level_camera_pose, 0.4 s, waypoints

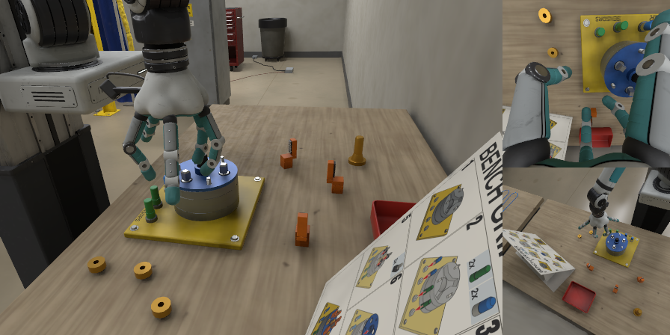R -118 240 482, 0 100 0, 92 0 40, 67, tips 0 -49 147, 113 -36 129, 22 30 147, -22 31 147, -111 -36 131. Base. Camera 392, -2 46 89, 100 4 0
R470560370500600500592500540067t500500500i500500500m500500500r500500500l500500500 B500500500

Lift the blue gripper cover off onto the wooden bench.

R472560385500600500600500510047t500514500m496495500r505494500l498499498
